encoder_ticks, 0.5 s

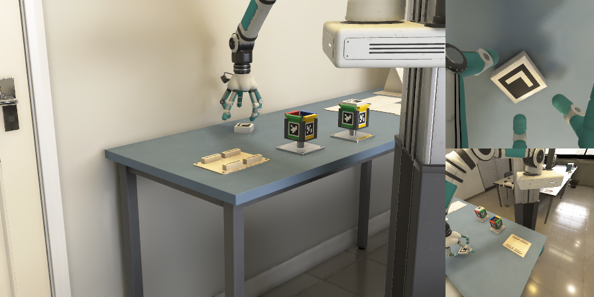R joints 59 75 59 0 46 130, 403 -576 879, 0 0 -100, -99 16 0, 83, tips 0 -50 147, 112 -37 129, 29 40 147, -29 40 147, -112 -36 129. Torso joints 862. Base. Camera 277 1360 1292, 10 -96 -27, -100 -10 -2
2722,2897,2723,2048,2571,3524,83,0,-50,147,112,-37,129,29,40,147,-29,40,147,-112,-36,129,862,0,0,2048

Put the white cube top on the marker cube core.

2726,2915,2733,2047,2544,3527,75,0,-45,147,112,-36,130,26,36,147,-26,36,147,-112,-36,130,861,0,0,2048
